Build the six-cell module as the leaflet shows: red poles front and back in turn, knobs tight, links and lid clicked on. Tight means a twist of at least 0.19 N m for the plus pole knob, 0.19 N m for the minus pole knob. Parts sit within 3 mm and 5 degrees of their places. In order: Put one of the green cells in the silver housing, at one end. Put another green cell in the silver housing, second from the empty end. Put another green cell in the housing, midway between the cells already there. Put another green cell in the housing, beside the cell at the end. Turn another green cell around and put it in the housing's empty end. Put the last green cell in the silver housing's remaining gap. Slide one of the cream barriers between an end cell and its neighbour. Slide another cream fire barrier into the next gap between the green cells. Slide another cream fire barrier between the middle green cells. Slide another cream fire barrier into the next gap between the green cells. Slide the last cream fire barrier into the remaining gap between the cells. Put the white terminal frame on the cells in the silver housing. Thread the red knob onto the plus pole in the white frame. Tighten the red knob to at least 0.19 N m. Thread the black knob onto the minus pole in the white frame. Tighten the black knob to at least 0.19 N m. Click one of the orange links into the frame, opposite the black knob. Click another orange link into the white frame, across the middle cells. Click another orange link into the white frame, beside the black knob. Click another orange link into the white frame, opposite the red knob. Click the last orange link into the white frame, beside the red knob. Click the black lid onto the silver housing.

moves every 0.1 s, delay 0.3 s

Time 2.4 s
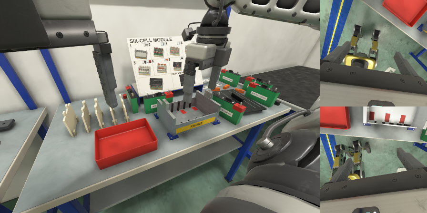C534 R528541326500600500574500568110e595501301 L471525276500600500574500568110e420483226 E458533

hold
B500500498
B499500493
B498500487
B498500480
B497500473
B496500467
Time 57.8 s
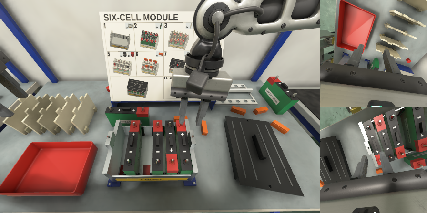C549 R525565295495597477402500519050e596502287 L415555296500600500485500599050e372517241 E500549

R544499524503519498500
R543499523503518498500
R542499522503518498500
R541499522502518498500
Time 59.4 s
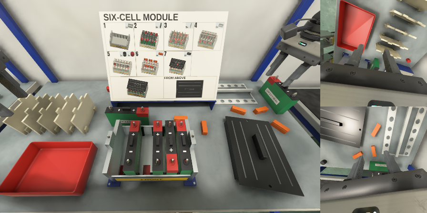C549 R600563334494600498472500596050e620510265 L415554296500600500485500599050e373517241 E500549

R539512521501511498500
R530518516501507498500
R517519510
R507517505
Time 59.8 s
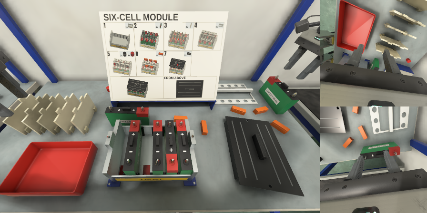C549 R622565346498600500497500600050e614512274 L415554296500600500485500599050e372517241 E500549

R501510502500500499500
R500503501
hold
hold
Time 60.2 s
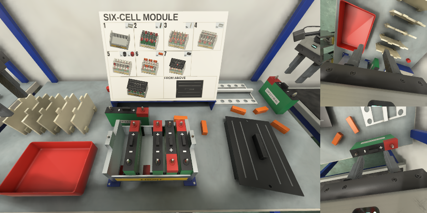C549 R627572348500600500500500600050e612515278 L415554296500600500485500599050e372517241 E500549

R499510499500499500500
R499518499
R499520499
R499518500
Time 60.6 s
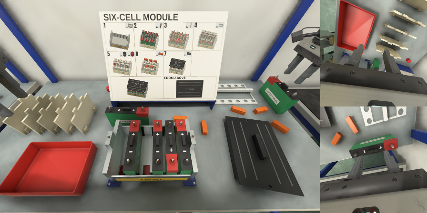C549 R627573348500600500500500600050e612515278 L415554296500600500485500599050e373517241 E500549

R500513500e500503500
R500507500e499498500
R499504500e499498500
Re500501500
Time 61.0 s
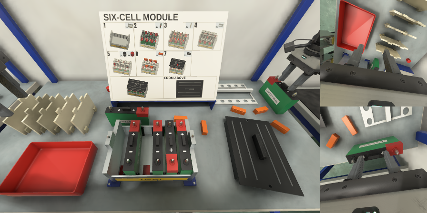C549 R627582348500600500499500600050e612519278 L415554296500600500485500599050e373517241 E500549

R500501500
hold
hold
R500500500500500500460
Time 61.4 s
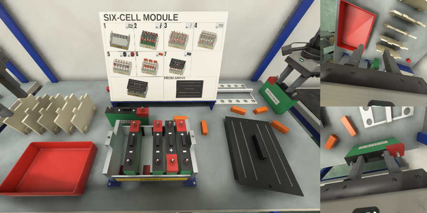C549 R627583348500600500499500600050e612519278 L415555296500600500485500599050e372517241 E500549

R500500500500500500460
R500500500500500500470
hold
R500499500
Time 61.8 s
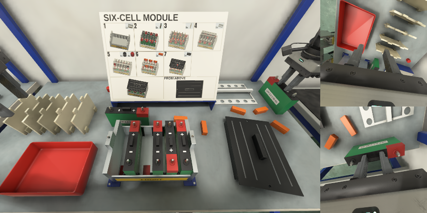C549 R627583348500600500499500600027e612519278 L415555296500600500485500599050e373517241 E500549

R500494500
R500488500
R500480501
R499475501
R499474500
R499478500
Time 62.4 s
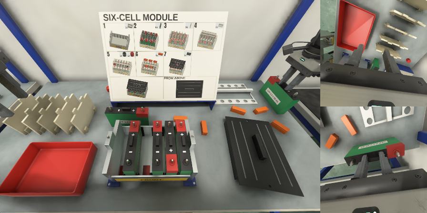C549 R627581348500600499499501600028e612517278 L415555296500600500485500599050e372517241 E500549

R499487500
hold
hold
R497486498501497500500
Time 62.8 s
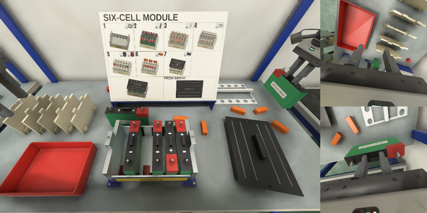C549 R627572348500600499499501600028e612514278 L415555296500600500485500599050e372517241 E500549

R491475496500493500500
R479471492500489500500
R468474488500485500500
R464480485500483501500
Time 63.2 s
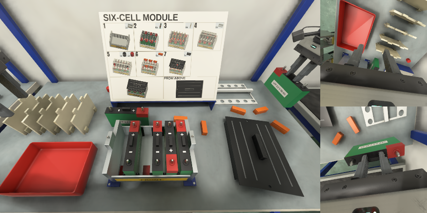C549 R626570348500600500497500600028e612514277 L415555296500600500485500599050e372517240 E500549

R463486484500482501500
R463490485500481500500
R464491486500481500500
R465491486500481500500e502494493
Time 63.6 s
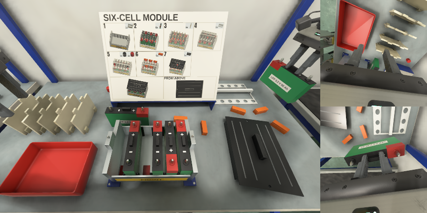C549 R613560342500600500473500596028e616509269 L415555296500600500485500599050e372517241 E500549

R467492486500481500500e501494495
R468493487500482500500e500495497
R469493488500482501500e499496499
R469492488500481501500e498496501
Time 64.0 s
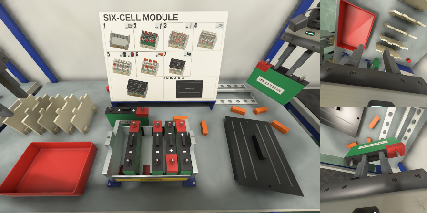C549 R599557337500600500449500586028e618507267 L415555296500600500485500599050e372517241 E500549

R470492488500481500500e497495502
R471493488500481500500
R471493488500482500500
R471493488500482500500
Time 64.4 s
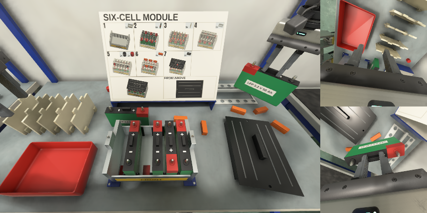C549 R583555330500600500424500565028e617505267 L415555296500600500485500599050e372517241 E500549

R472492489500481500500
R473493489500481500500
R473493489500482500500
R473493489500482500500
